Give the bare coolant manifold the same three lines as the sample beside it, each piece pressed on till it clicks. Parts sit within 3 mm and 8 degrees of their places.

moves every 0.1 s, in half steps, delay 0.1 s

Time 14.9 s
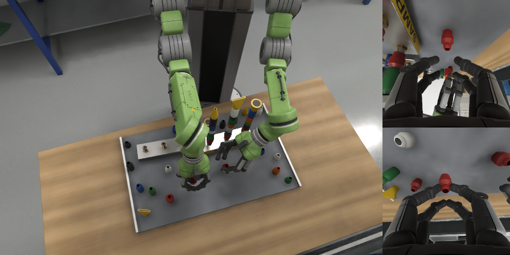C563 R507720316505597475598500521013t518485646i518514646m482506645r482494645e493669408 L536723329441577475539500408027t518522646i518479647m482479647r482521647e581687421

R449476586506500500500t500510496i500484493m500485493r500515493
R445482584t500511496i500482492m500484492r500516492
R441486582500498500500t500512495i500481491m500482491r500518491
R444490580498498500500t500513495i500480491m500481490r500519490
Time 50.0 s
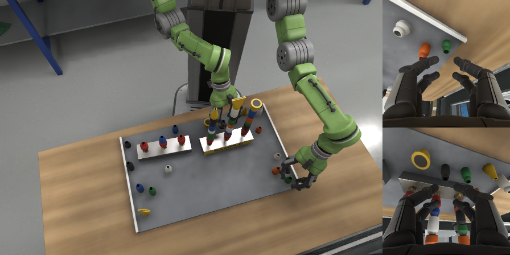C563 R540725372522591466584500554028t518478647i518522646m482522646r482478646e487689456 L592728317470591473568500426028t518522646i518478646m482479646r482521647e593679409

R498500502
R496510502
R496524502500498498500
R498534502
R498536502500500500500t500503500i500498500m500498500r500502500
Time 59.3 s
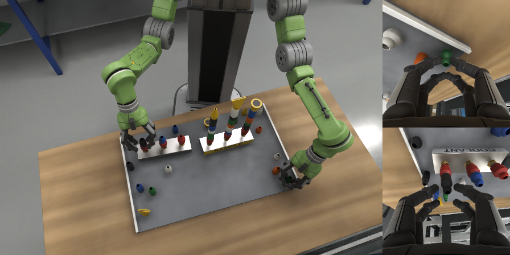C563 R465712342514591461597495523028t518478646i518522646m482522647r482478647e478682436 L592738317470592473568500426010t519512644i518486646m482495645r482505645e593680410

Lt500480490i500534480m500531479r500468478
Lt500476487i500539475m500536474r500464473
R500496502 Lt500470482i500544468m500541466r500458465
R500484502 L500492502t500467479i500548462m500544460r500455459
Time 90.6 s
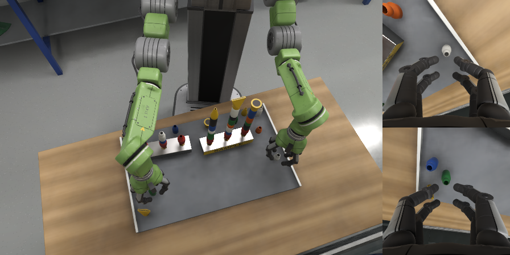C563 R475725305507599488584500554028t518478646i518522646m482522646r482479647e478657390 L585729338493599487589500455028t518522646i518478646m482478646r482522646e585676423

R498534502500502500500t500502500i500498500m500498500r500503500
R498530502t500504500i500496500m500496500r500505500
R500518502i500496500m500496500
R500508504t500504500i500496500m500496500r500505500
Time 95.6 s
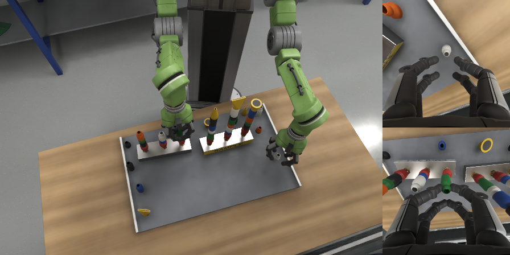C563 R498706348508599488598495522010t519488645i518514646m482506646r482497646e487672428 L586729338493599487589500455028t518522646i518478646m482478646r482522646e585676422

R502510502t500527484i500460473m500461471r500539469
R500512502t500528484i500459472m500460470r500540468
R500516504t500528483i500458471m500460469r500541467
R498516504t499529482i500457469m500459467r500541465
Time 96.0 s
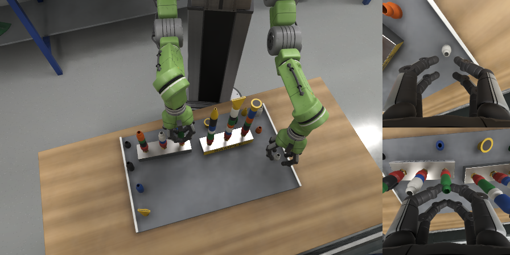C563 R498710349508599489597494522010t519488645i518514646m482506646r482497646e487674428 L586729338493599487589500455028t518522646i518478646m482478646r482522646e585676422

R498514504
R498518504t500530481i500455467m500458465r500543463
R498520504i500454466m500457464r500543462
R496520504t500530481i500453465m500456463r500544461
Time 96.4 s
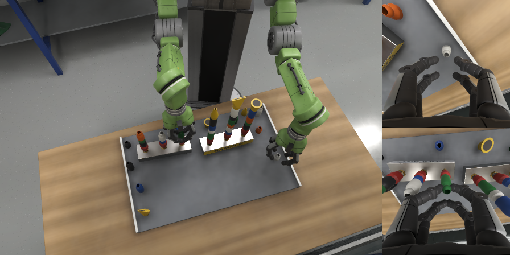C563 R498710349509599488597494522009t518489644i518514646m482506646r482497646e487675428 L586729338493599487589500455028t518522646i518478646m482478646r482522646e585676422

Rt500531480i500453464m500456462r500545460
Rt500532479i500452463m500455460r500545459
Ri500451461m500454459r500546457
Rt500533478m500454458r500546456
R498512504t500533477i500450459m500453457r500547455
R500508502498500504500
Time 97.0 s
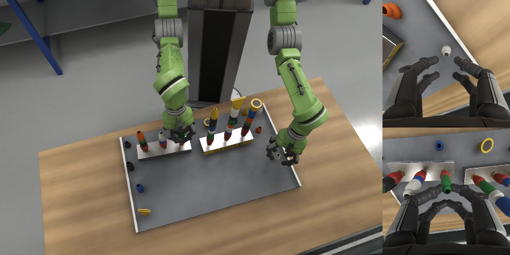C563 R498710349509599489597494522009t518489644i518514646m482506645r482497646e487675428 L586729338493599487589500455028t518522646i518478646m482478646r482522646e585676422

R502502502498500506500
R502498504498500506500
R500496504
Re502494502
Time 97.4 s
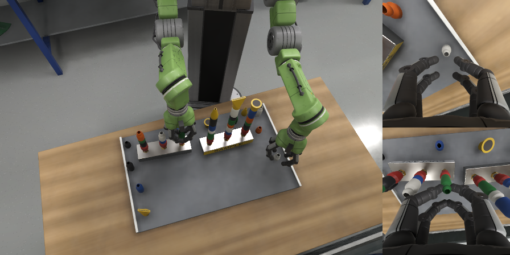C563 R499710349506599488598496522009t518489644i518514646m482506645r482497646e488675429 L586730337493599487589500455028t518522646i518478646m482478646r482522646e585676422

hold
hold
Rt500527484i500458472m500461470r500539469 L498510504500502498500
Rt500510496i500484493m500484492r500516492 L498524504
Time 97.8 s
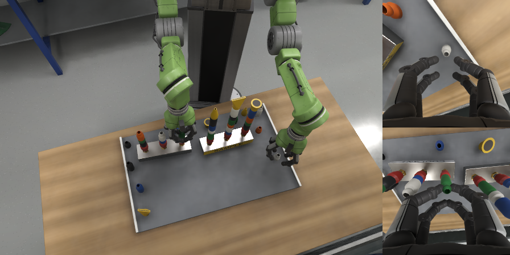C563 R499710349506599488598497522009t518489644i518514646m482506645r482497646e488674429 L586730338494599487589500454028t518522646i518478646m482478646r482522646e585675423

Rt500499500i500501500m500500501r500500501 L498534502
R500498502t500499500m500501500r500499500 L500536502t500498500i500502500m500502500r500497500
Rt500499499i500501500m500501499r500499499 L500528502t500495500i500505500m500505500r500495500
Rt500499500i500501500m500501499r500499499 L500518502
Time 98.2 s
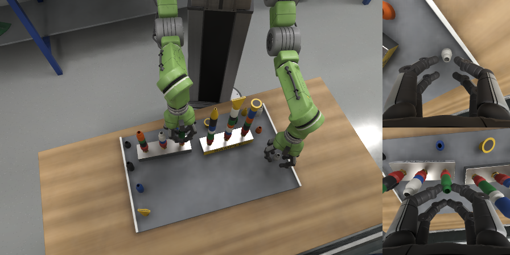C563 R499710349506599488598497522014t518486645i518516647m482508647r482494647e488674429 L585737338494599488589500454026t518521646i518479646m482479646r482521646e585678423

Rt500494500i500505500m500506500r500494500 L500510502t500495500i500505500m500505500r500495500
Rt500489501i500509500m500512500r500486500 Lt500495500i500505500m500505500r500495500
Rt500490501i500507500m500512500r500486500 Lt500495500i500505500m500505500r500495500
Rt500496501i500502500r500489500 Lt500501500i500499500m500505500r500495500
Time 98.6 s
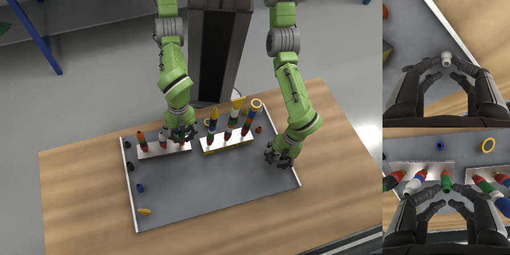C563 R499710349506599488598497522028t518478645i518522647m482515646r482486646e488674429 L586739338494599488589499454016t518516647i518483647m482485647r482515647e585678423

Rt500501501 Li500499500m500505500r500495500
Ri500498500 Lm500505500r500495500
Lm500505500r500495500
Rt500501500 Lm500505500r500495500
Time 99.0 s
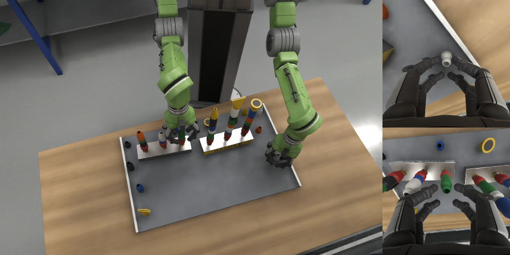C563 R499710349506599488598497522030t518477646i518523647m482521646r482478646e488674429 L585739338494599488589499454018t518517647i518482647m482490647r482510647e585678423

Lt500493498i500511496m500509496r500491496
Lt500477489i500532483m500529481r500471481
R500496502 L500498502t500465479i500547466m500543463r500457463
R500484502 L500490502t500471483i500540474m500538470r500462470
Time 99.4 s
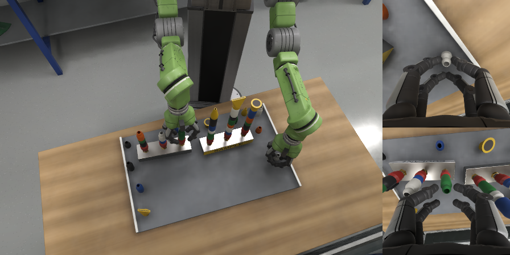C563 R499710349506599488598497522028t518478647i518522647m482521646r482478646e488674429 L585739338494599487589499454012t518514646i518486646m482495646r482505646e585678423

R498470502 L500480502
R490464506500498500500 L496460498i500541472m500538470r500462470
R478466514500496502500 L492440494500498500500t500472483i500543471m500539469r500461469
R456472524500492502500 L480422486500496500500i500543470m500540468r500460468
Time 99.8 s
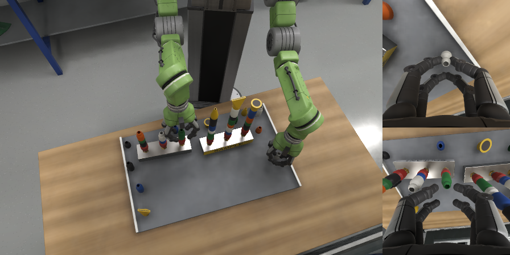C563 R498705349506599488597497522028t518478647i518522647m482521646r482478646e488671429 L585735338494599487589499454010t518512645i518486646m482495645r482505645e585677423

R436480534500490500500 L468412480500494500500t500471482i500544469m500540467r500459467
R420492538502492500500 L456410476500492500500t500470481i500545467m500541465r500459465
R410504541502492502500 L446414478502492500500
R408514539 L436418482502494500500t500469480i500546464m500543463r500457463
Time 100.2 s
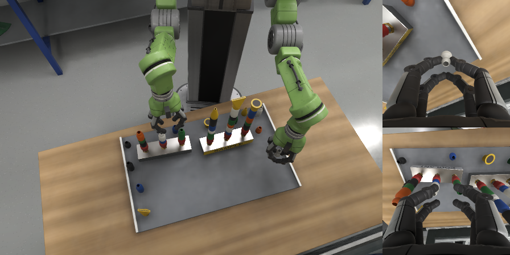C563 R483701357506599488596498529028t518478647i518522647m482522646r482478646e483669436 L578715333495599487591499459009t518512645i518486646m482495645r482504645e582667416

R408520537502498502500 L430422488502494500500
R408524535 L426428494t500468479i500548462m500544461r500456461
R410530533500504504500 L422432500500496502500
R416534529500508504500e488510514 L418436507502498502500t500467478i500549460m500545459r500455459e484478490
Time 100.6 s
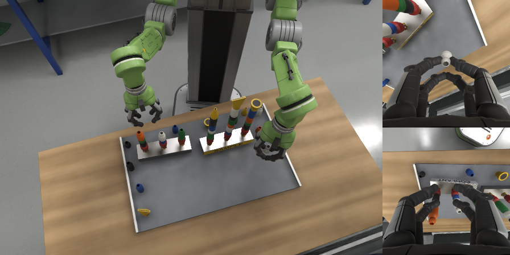C563 R464706364506599489595498530028t518478647i518522647m482522646r482478646e480671441 L562698330496599488592499462009t518511644i518486646m482496645r482504645e576657411

R422534524500510502500e488510510 L414442511502500500500i500549459m500545458r500455458
R436532518498510502500 L412448513
R450528512498508502500 L408454517502502500500
R470522508498506502500 L406464523502504500500
